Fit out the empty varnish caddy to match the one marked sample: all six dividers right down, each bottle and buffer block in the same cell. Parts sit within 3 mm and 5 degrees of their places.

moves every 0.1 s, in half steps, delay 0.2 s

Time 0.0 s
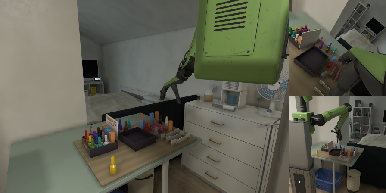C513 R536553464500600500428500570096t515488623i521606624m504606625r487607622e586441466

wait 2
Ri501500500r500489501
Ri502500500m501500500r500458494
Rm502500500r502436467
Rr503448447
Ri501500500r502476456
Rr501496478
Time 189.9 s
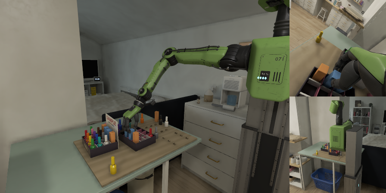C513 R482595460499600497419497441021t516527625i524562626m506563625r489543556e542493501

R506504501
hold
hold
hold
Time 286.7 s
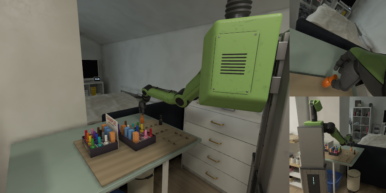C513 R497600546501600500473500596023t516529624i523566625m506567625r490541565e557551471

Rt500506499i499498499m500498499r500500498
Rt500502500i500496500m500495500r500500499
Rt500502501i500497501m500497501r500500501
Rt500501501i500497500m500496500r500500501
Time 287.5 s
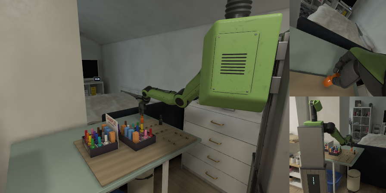C513 R496601546500600500473500596010t515534625i524558626m506558625r490540566e557551471

Rt501510496i499495498
R500488498504496500500t500506498i499496499r500500497
R503474494510492501500r500500497
R505456488514488499500
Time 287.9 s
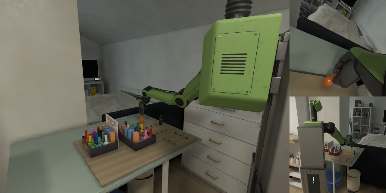C513 R496601546500600500473500596007t515536624i523557625m506558625r490540563e558552471

R508440479516486497500i500497499r500500497
R511436463514484495500
R515442447513484493500t501507498m500496498r500501497
R519458425509482491500t501508498i499496499m500495498
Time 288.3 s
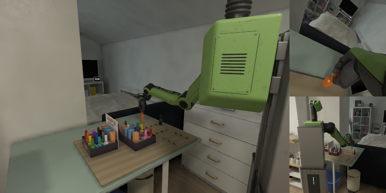C513 R498588541501599512462489592007t515535624i524556625m506558625r490540560e566556469

R520474409505480488500t501509498r500501498
R519488399501480490500m499495498r500501498
R515496395497482492500t501510497i499495498m499494498
R510502392494482495500r500501499
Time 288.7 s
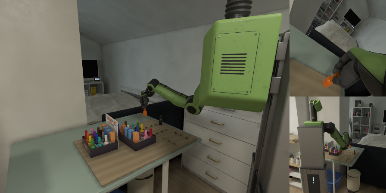C513 R503581523506598518448487585007t515536624i524556625m507558625r490542557e576563463

R506502392492482497500
R504502392490484501500
R499502394490484505500
R495502397489484507500
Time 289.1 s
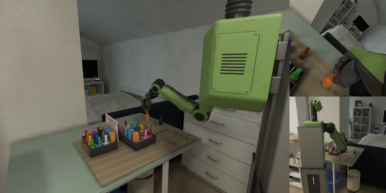C513 R506581500505599515437491577006t515536624i524556625m506557625r490543556e580570452

R491504403487486509500
R487514423489488507500
R486522449492490503500
R490528473494494499500t501508498i499496499r500501500
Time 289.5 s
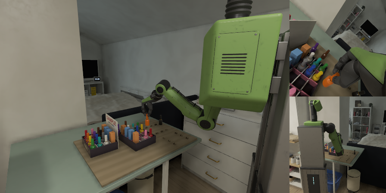C513 R505582481498600508430493571006t515536624i524556625m506557625r490543556e581575439

R495528492496496498500t501507498i499497499m500495498
R498516498
Rm500496498
hold
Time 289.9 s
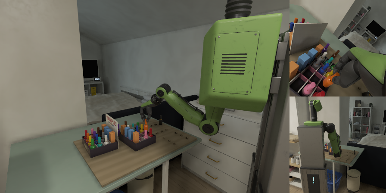C513 R503587477498600505427495568007t516535624i524556625m506557625r490543556e581576434

R500500500
hold
R498504502
R498508502
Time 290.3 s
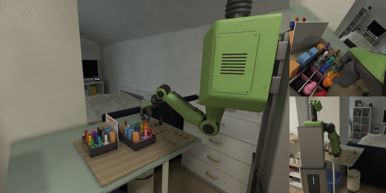C513 R503588476498600505427495568007t516535624i523556625m506557625r490543556e582576434

R498514500
R500520498
R502522500
R500522500500500500500
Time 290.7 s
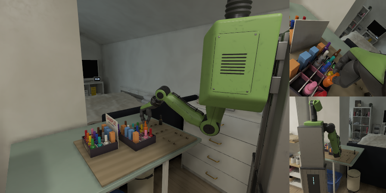C513 R503591477498600504427496568007t516535624i523556625m506557625r490543556e583576433

R500520500
R500520500
R500518500500500500500
R500516500
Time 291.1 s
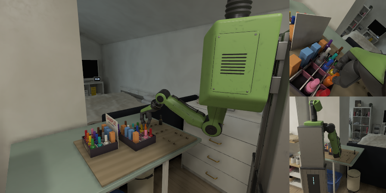C513 R503595477498600504427496568007t516535624i523556625m506557625r490543556e584577432

R500510500
hold
R500500498
hold
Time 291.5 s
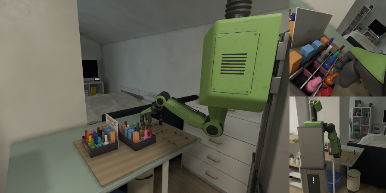C513 R503598477498600504427496568007t516535624i523556625m506557625r490543556e585577432

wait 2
R500500498500500500500
R500502498
R500504500
R500504500
hold
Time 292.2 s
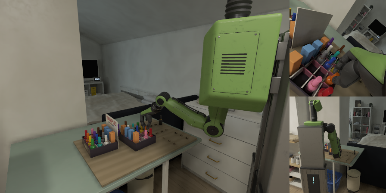C513 R503598477498600504427496568007t516535624i523556625m506557625r490543556e585577431

Rt500508497m500495497
Rt500509497i499496499m500494497
Rt500508498i500497499m500495498
Rt500503500i500499500m500499500
Rt500499500i500501500m500501500
Rt500498500i500503500m500502500
Rt500496500i500504500m500503500
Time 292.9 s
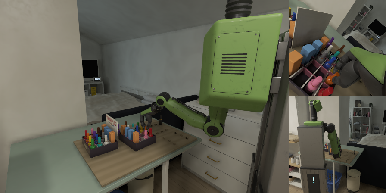C513 R503598477498600504427496568008t515535624i524557625m506558625r490543556e585577431

Rt500496500i500505500m500505500
Rt500495500i500506500m500506500r500498504
Rt500497500r500497506
Rr500497507
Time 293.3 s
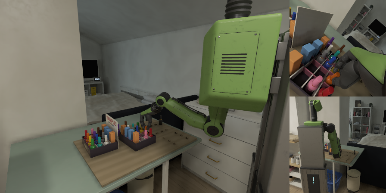C513 R503598477498600504427496568016t515531624i524561625m506562625r490543556e585577431

Rr500499506
R498498500r500500504
R498492500498504502500
R502484502496510504500r500500501
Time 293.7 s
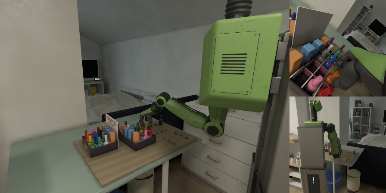C513 R503598477498600504427496568021t515529624i524565625m506565625r490540564e585577431

R507478517494518503500r500500501
R513478533494524501500t500496500i500505500m500504500
R525486556498528498500t500495500m500505500
R533492577501532494500
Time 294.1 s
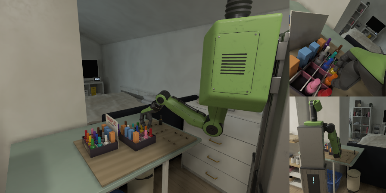C513 R504595479496600500434497575022t515529624i524565625m506565625r490540566e585576436

R536494588501534492500
R538496592503534492500
R542498590503534492500
R543498586503536494500
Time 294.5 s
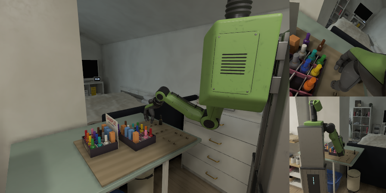C513 R512593498501600501457500590031t515524624i524570625m506570625r490540566e587571450

R543498580502536496500
R543498576502534498500
R542498570502534498500
R540498566502534500500
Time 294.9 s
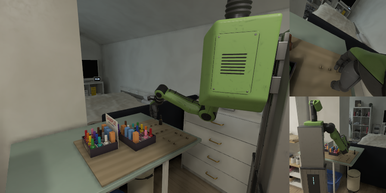C513 R521593516504600501483499599031t515524624i524570625m506570625r490540566e589565461

R537498561502534502500
R533498555502534502500
R530498547502530502500
R523498536502524502500
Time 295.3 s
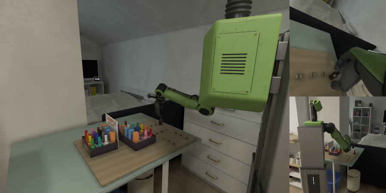C513 R528593528504600501506499600031t515524624i524570625m506570625r490540566e588560467

R516498524502518502500
R511498515502512502500
hold
R502500502
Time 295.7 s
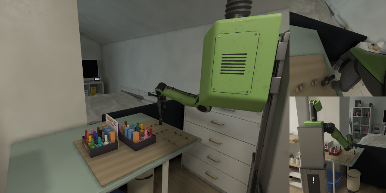C513 R532593535502600501523499597031t515524624i524570625m506570625r490540566e587558470

hold
hold
R502510502500500500500t500501500
R504520504498500500500t500505499i500498500m500498500r500500499
R502526502t500501500i500499500r500499500
